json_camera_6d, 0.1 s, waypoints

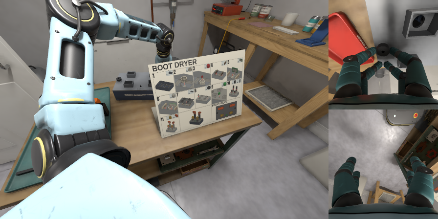R 414 199 208, 0 67 75, -74 -50 45, 112, tips 19 -66 131, 19 66 131, -19 66 131, -19 -66 131. L -2 -198 675, 1 45 89, -100 -3 2, 24, tips 19 20 131, 19 -21 132, -19 -9 130, -19 9 131. Base. Head 42 48. Camera 471, 0 -67 -75
{"right": {"position": [0.414, 0.199, 0.208], "rotation": [-0.671, 0.552, -0.495, -0.741, -0.500, 0.447], "gripper": 0.112, "thumb": [0.019, -0.066, 0.131], "index": [0.019, 0.066, 0.131], "middle": [-0.019, 0.066, 0.131], "ring": [-0.019, -0.066, 0.131]}, "left": {"position": [-0.002, -0.198, 0.675], "rotation": [-0.035, 0.892, -0.452, -0.999, -0.027, 0.025], "gripper": 0.024, "thumb": [0.019, 0.020, 0.131], "index": [0.019, -0.021, 0.132], "middle": [-0.019, -0.009, 0.130], "ring": [-0.019, 0.009, 0.131]}, "base": [0.000, 0.000, 0.000], "head": [0.734, 0.839]}

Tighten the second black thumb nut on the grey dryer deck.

{"right": {"position": [0.414, 0.198, 0.208], "rotation": [-0.671, 0.553, -0.494, -0.741, -0.501, 0.447], "gripper": 0.112, "thumb": [0.019, -0.066, 0.131], "index": [0.019, 0.066, 0.131], "middle": [-0.019, 0.066, 0.131], "ring": [-0.019, -0.066, 0.131]}, "left": {"position": [-0.002, -0.197, 0.675], "rotation": [-0.137, 0.884, -0.446, -0.990, -0.105, 0.094], "gripper": 0.006, "thumb": [0.019, 0.002, 0.124], "index": [0.019, 0.007, 0.118], "middle": [-0.019, 0.014, 0.117], "ring": [-0.019, -0.016, 0.116]}, "base": [0.001, 0.000, 0.000], "head": [0.726, 0.839]}
